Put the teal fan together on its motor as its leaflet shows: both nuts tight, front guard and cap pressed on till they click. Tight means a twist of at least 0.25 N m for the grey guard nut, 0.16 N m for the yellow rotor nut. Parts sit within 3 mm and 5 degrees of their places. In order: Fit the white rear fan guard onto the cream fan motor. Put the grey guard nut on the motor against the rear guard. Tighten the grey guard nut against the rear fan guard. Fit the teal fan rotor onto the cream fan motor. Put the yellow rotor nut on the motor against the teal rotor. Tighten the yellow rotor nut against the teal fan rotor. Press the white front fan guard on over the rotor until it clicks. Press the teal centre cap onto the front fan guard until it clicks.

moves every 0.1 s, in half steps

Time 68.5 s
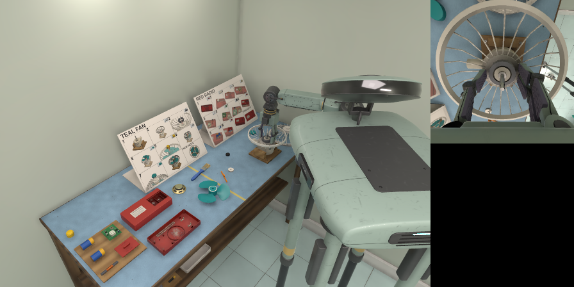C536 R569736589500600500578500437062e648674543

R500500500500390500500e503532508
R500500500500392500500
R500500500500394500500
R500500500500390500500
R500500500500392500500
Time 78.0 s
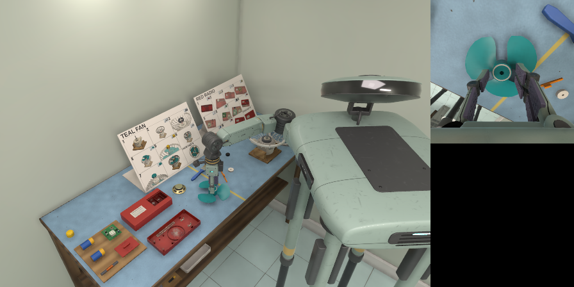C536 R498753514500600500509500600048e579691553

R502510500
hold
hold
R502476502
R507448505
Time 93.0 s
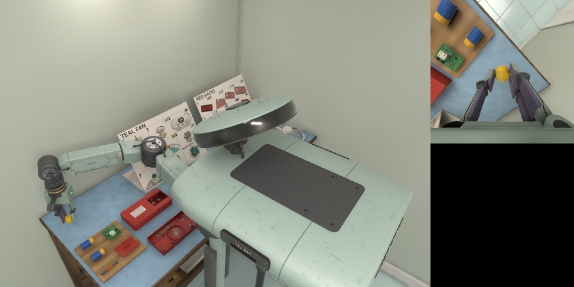C536 R359735456499600500401499488028e444683490

R594426530501416499500
R607440533501416499500
R615452536500414497500e604472549
R620464537500414497500e606478543
R618470538500416497500e609486537
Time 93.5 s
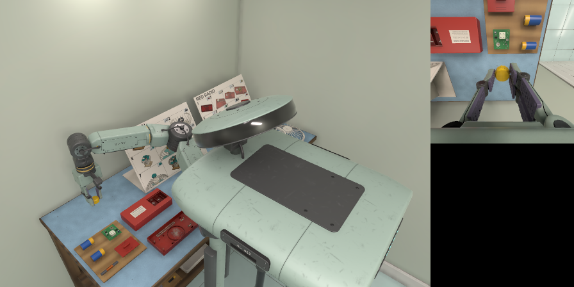C536 R388719465498600500439499421028e469676503

R610472536500422497500e605482526
R585476527500440497500e582488516
R563482519500456497500
R532492509500476497500
R510500504500492497500
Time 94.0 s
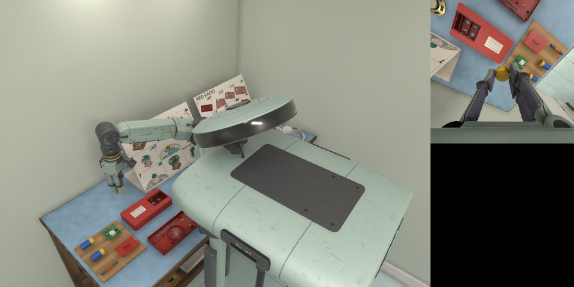C536 R408713471499600500485500401028e489675508

hold
hold
hold
B501497495
B502492487
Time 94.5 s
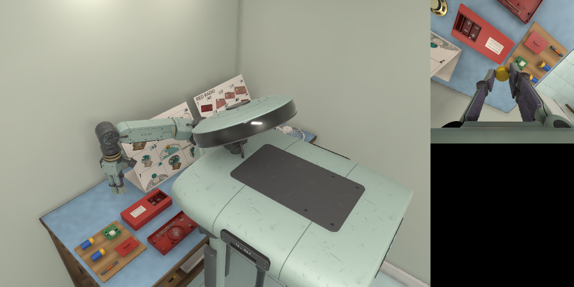C536 R408713472500600500485500401028e489675508

B503487478
B503481470
B504477462
B505472454
B506469448
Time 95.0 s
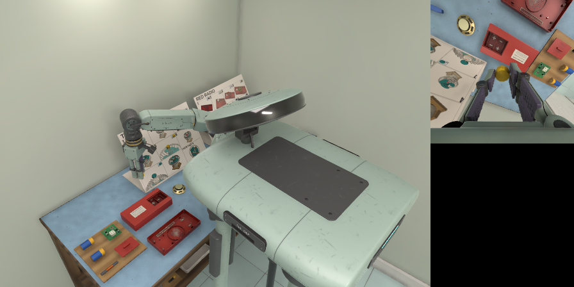C536 R426713497500600500473500404028e510675523

B506464441
B506461436
B507460434
B507459430
B507458429
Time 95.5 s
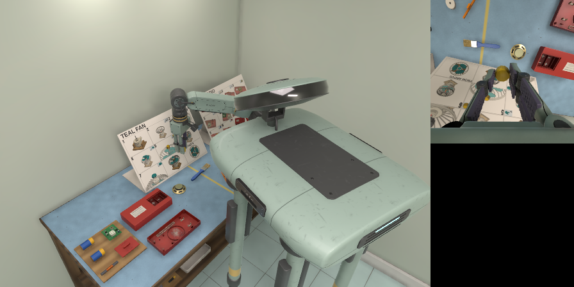C536 R469714540500600500450500413028e557675545

B506457429
B507457430
B507459432
B506461435
B506464440
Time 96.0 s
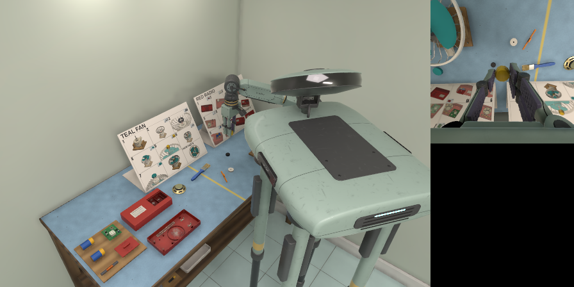C536 R519714571499600500431499427028e611675555

B506467446
B505471452
B504475458
B504480465
B503485475
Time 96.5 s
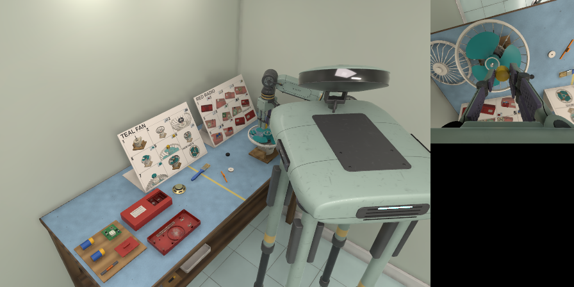C536 R567713586499600500418499443028e648675553

B502491484
B501496493
hold
hold
R496514498500490500500
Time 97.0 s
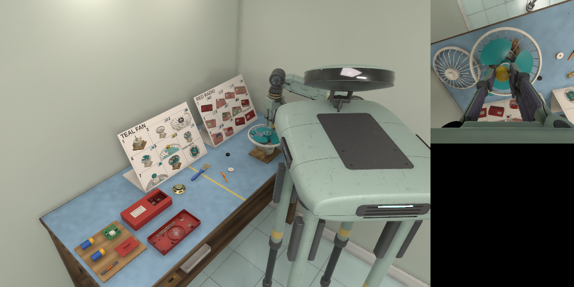C536 R573713587500600500417500445028e654675552

R494526499500482500500
R494526501500488500500
R496516500
hold
hold
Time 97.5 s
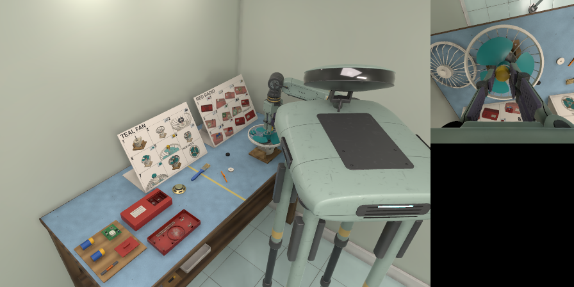C536 R572718587500600500421500438028e653678554

R500500500
hold
hold
hold
hold
R502502500
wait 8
R498500500500496500500
R494504503500492500500
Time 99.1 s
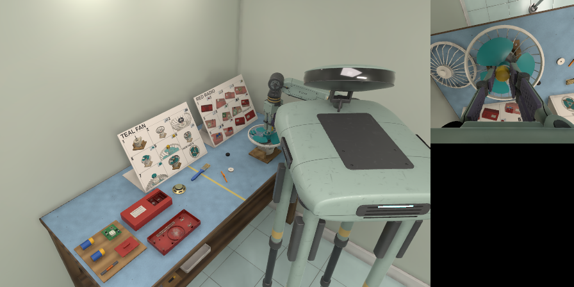C536 R572719587499600500422500437028e654678554

R492506505500490500500
R492506505500488500500
R491506505500488500500
R491506505500488500500
R492506505500490500500
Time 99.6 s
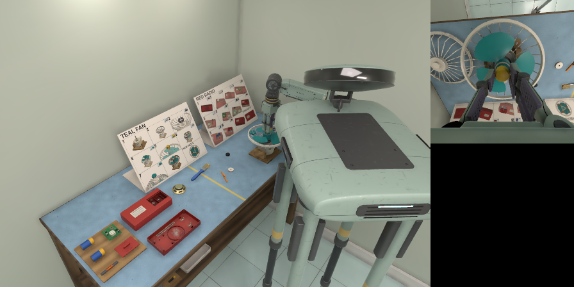C536 R570720589500600500429500429028e652679556

R496508502
R500508500
R500506500
R500506500
R500506500
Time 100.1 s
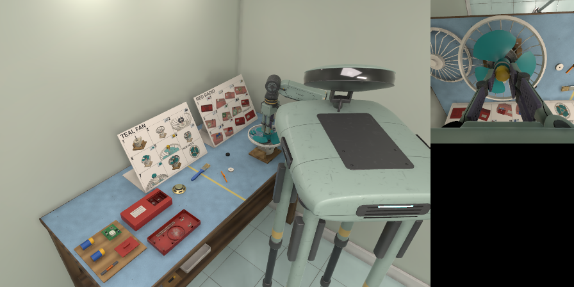C536 R569722589500600500431500428028e651681556

R500506500
R502506500
R502506500
R500504500
hold
hold
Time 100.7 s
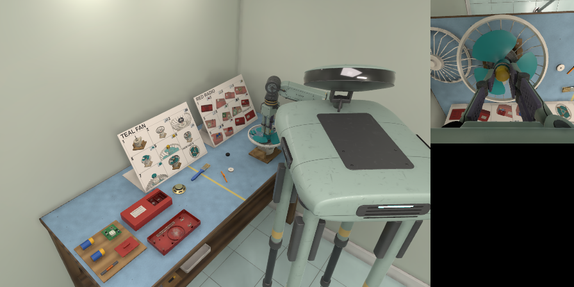C536 R569723589500600500431500428028e652681556

R500502500500542500500
R502502500500586500500
R502502500500604500500
R500502500500604500500
R500502500498606500500
